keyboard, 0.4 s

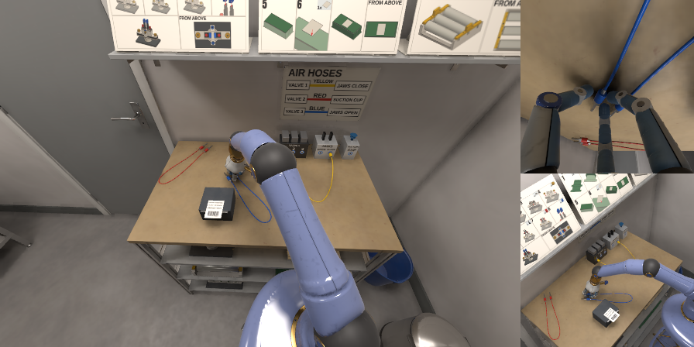R -121 677 623, -19 96 22, -86 -5 -51, 23, tips 0 -32 147, 7 4 147, -17 4 149. Base. Camera 695, 0 73 68, 100 0 0

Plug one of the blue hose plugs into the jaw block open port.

> f3 x1
